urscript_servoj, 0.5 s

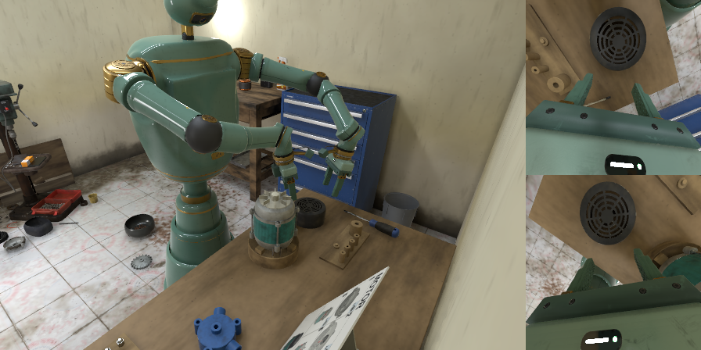R joints 79 2 -103 87 89 -79 63, 408 87 127, 13 16 -98, 77 -64 0, 70. L joints 81 35 -101 74 121 -83 -69, 503 205 125, -13 -16 -98, -77 64 0, 70. Torso joints 415. Base. Camera 899 -696 676, -54 70 -47, 78 62 1
servoj([1.3750, 0.0315, -1.8029, 1.5155, 1.5602, -1.3742, 1.0995]) # right
rq_move(93) # right
servoj([1.4153, 0.6024, -1.7594, 1.2936, 2.1126, -1.4471, -1.1964]) # left
rq_move(92) # left
set_torso([0.415])
set_base([0.000, 0.000, 0.0000])

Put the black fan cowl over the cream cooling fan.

servoj([1.2601, 0.0002, -1.8358, 1.3887, 1.4500, -1.2856, 1.0221]) # right
servoj([1.3019, 0.5391, -1.7380, 1.1494, 2.0503, -1.3738, -1.3002]) # left
set_base([0.000, 0.000, 0.0004])
